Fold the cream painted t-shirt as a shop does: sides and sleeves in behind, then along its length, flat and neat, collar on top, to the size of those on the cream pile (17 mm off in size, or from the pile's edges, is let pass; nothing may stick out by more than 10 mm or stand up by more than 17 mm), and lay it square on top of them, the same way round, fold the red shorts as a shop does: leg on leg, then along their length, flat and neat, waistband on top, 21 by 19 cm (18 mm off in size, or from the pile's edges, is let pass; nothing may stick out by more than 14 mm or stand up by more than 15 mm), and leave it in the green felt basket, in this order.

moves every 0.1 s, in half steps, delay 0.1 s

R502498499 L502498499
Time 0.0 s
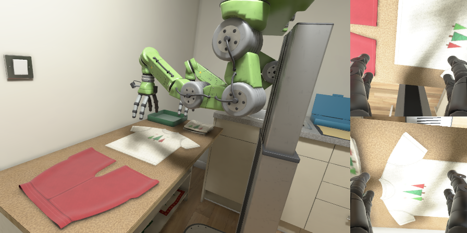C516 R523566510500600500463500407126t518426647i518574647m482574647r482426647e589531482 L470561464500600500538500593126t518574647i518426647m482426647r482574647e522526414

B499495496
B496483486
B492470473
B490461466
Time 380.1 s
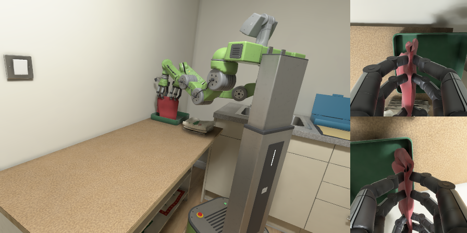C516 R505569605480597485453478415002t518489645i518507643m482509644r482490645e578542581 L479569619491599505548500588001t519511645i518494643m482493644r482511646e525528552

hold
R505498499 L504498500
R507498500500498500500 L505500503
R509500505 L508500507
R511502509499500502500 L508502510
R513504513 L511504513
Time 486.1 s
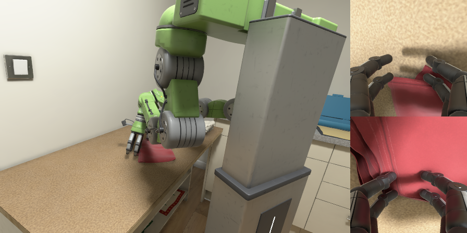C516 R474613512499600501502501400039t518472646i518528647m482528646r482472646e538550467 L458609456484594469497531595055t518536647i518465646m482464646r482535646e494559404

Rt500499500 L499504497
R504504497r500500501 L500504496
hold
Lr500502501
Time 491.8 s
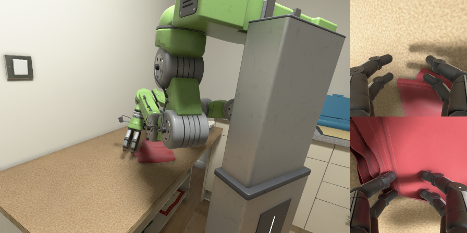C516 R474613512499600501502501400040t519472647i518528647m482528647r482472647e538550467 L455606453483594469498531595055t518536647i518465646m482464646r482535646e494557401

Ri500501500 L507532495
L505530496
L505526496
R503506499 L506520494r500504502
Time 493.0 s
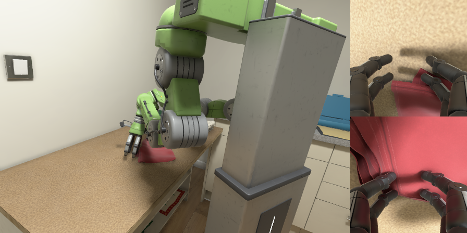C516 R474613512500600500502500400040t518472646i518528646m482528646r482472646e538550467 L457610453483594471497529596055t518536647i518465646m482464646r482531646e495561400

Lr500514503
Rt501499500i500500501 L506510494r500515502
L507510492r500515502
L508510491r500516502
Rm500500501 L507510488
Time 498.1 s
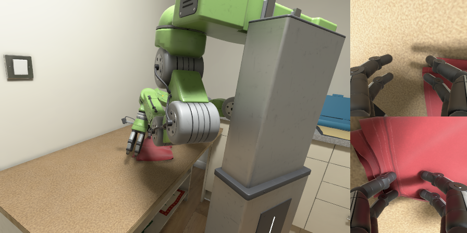C516 R477613517500600500492500400040t518472646i518528647m482528646r482473646e538549470 L462601441483593469498531595055t518536647i518465646m482464646r482536647e499554389

R508502507
hold
Rm500500501
Rr500496501
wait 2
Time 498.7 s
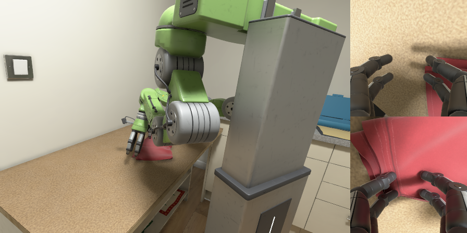C516 R477613518500600500491500400039t518472646i518528647m482528647r482472646e538549470 L462601441483593469498531595055t518536647i518465646m482464646r482536647e499554389

Rt500498501
L500498500
L496498503
L493498508
Rr500496501 L486500513
Rt501497500m500501500 L480502519
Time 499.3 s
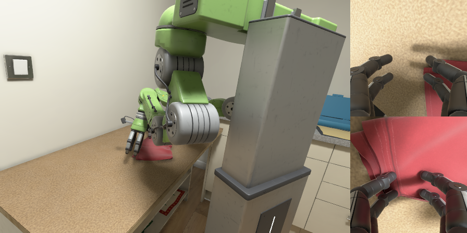C516 R477612518500600500491500400039t518472647i518528647m482528647r482472646e538549470 L460601442483593469497531595055t518536647i518465646m482464646r482536647e499554390

L478508520501500498500
L479512518
L484516516
L490518513
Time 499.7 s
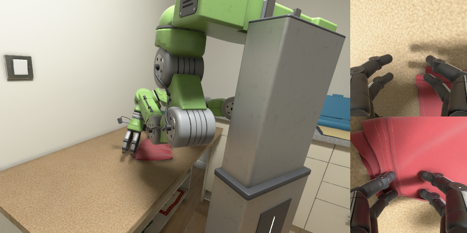C516 R477613518500600500491500400040t519471646i518528647m482528647r482472647e538549470 L455604446484594468498532595055t518536647i518465646m482464646r482536647e496556396

L495522509
Rt499498500 L499524506
L501520503
Rm500501499 L502514501
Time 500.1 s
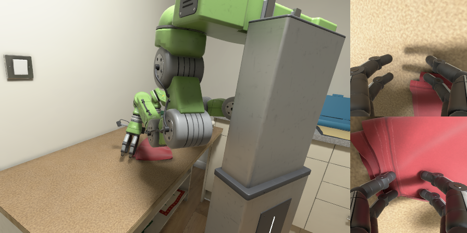C516 R477613518500600500491500400040t518471646i518528647m482528647r482472647e538549470 L454609448484594469498532595055t518536647i518465646m482464646r482536647e495559398

Rt500499501 L502506501
hold
Rt500502500i500494499m500495499r500504499 Lr500501500
Rt500508498i500487497m500487498r500512497
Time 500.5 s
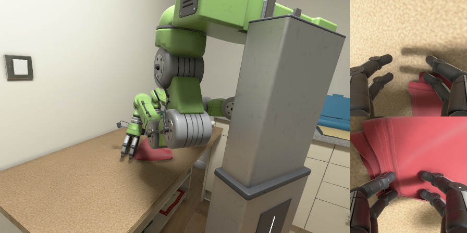C516 R478612518500600500491500400039t518472647i518527646m482528646r482473646e538549470 L454610448484594469498531595055t518536647i518465646m482464646r482535647e495560397

Rt500510497i500484496m500484497r500516496
R504502500t500507499i500491498m500490499r500511498
R503500502500502500500i500497500m500497500r500504500 Lr500502500
R504498505500504500500i500501501m500501501
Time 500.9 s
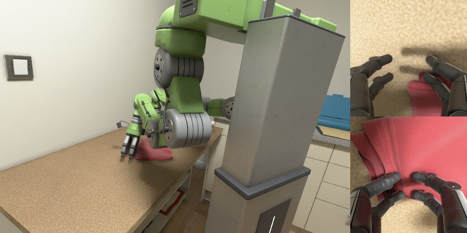C516 R478613519500600500491500400018t518480645i518514643m482515644r482486643e538549471 L454610448484594469498531595055t518536647i518465646m482464646r482534647e495560397

R503500506t500500501i500502502r500498502
R505500507500504500500m500502501 Lr500502500
R504498509i500502501 Lr500502500
R504500509500502500500m500501501r500498501
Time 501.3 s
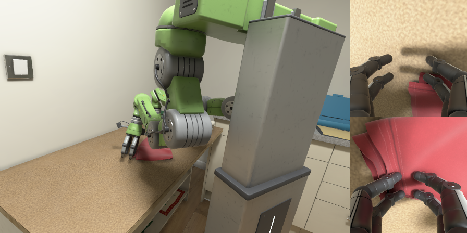C516 R478613520501600500488500401019t518481645i518517646m482517645r482485645e538548472 L454610448484594469498531595055t518536647i518465646m482464646r482535646e495560397

R504500509500502500500 Lr500502500
R505500507500504500500r500497501
R504500509500504500500t500498501
R504500509500504500500
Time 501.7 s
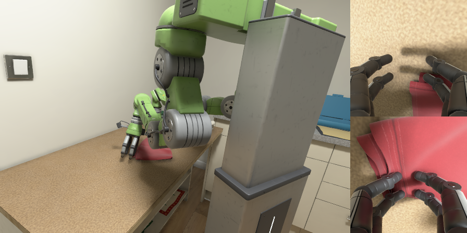C516 R478613522501600500486500401019t518482645i518517646m482518646r482485645e537547473 L454610448484594469498531595055t518536647i518465646m482464646r482535646e495560397

R504502509m500500501 Lr500502500
R505502507500502500500i500500501
hold
R503502502500502500500 Lr500502501
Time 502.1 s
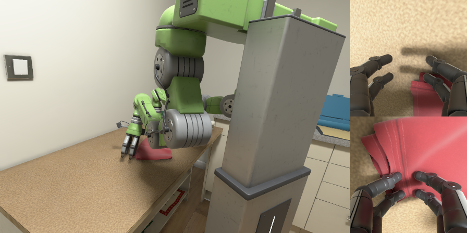C516 R479613523501600499484500401020t518482645i518518646m482518647r482485645e537547474 L454610448484594469498531595055t518536647i518465646m482464646r482536646e495560397

R503502502i500499500
hold
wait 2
Rt500498501 L500496500
Rt500497501i500501500m500501500r500496502 L500490500
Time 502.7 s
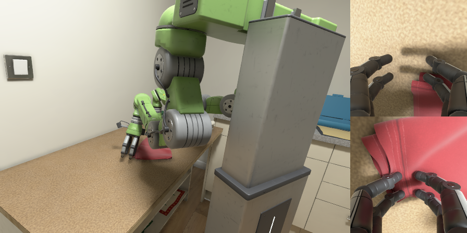C516 R479613524501600499483499401020t518482645i518518647m482519647r482485645e537547474 L454610448484594469498531595055t518536647i518465646m482464646r482535647e495560397

Rt500496501i500503500m500503500r500494502 L500482500r500502500
Ri500504500r500493502 L502476501r500499500
Rt500496501i500504500m500503500r500492501 L503474502
Rt500495501i500504500m500503500r500491501 L508476502
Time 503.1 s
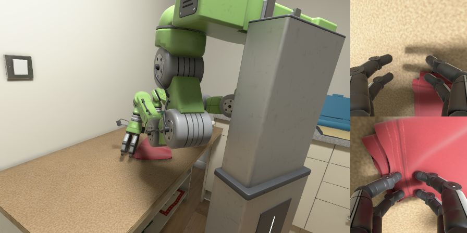C516 R479613524501600499483500401022t518481646i518520646m482520646r482484645e537547474 L454606448484594469498531595055t518536647i518465646m482464646r482537647e495557398

Rt500495502m500504500r500491502 L514478503
R503502502t500494501i500503500r500492502 L519480506
R503502504t500494502r500492503 L518484505
R503502506 L514490503
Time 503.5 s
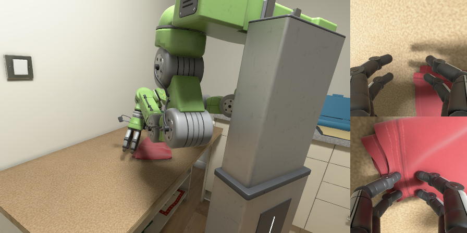C516 R479613524501600499483500401027t518480646i518523646m482522646r482480646e537546474 L457602449484594469498531595055t518536647i518465646m482464646r482536647e496553398

R503502506t500495502i500501501r500492503
R503502506500502500500i500500501m500501501
R503504506t500495501i500499500r500493502
R503504506m500499500
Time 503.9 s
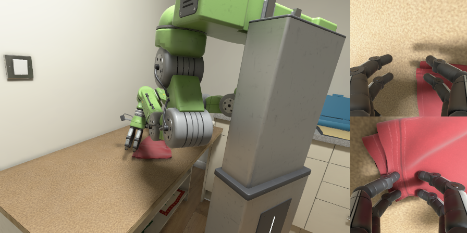C516 R479612525501600499482500402030t518478647i518523647m482523647r482478647e537546475 L458601450484594469498531595055t518536647i518465646m482464646r482536647e496553398

R503504506i500499500
R503504506t501497501
R503504504500502500500
R503504504r500494501
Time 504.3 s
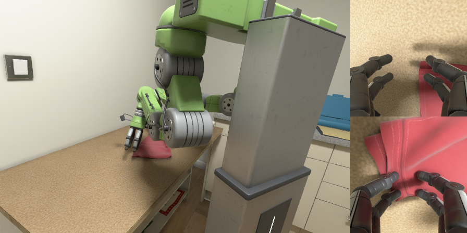C516 R479612526501600500482500402029t519477647i518523647m482523646r482478647e536545476 L458601450484594469498531595055t518536647i518465646m482464646r482536647e496553398

R503504502500500500500
Rt500498501
hold
Rt499498501
Rr500495501
R503502499 L506500501502500501500
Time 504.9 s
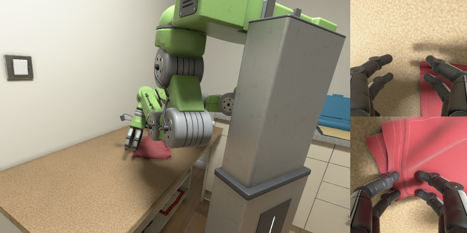C516 R479612527501600500482500402029t518478647i518523647m482522646r482477647e536545476 L458601450484594469498531595055t518536647i518465646m482464646r482536647e496553398

R503500499t500498500i500499499 L513500501
R503494499r500496501 L522502501504498500500
R504490497 L532502504
R503484499r500498501 L542506503505498498500
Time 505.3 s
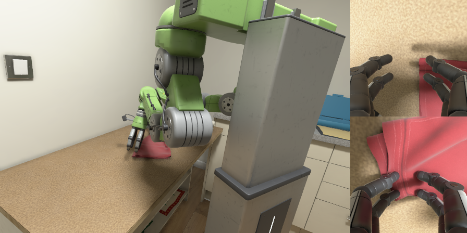C516 R479612527501600500482500402029t518477647i518521646m482522646r482474647e537545476 L462602450484594471497529596055t518536647i518465646m482464646r482536647e497554396

R503480499i500501500m500501500 L550504505508498498500
R505478496497498501500t500501500i500501501r500501500 L554506505509496496500
R512480491495494502500t500498500i500504501m500503500r500500499 L555506508510494494500
R523478488487486502500m500503500 L556506511509494491500
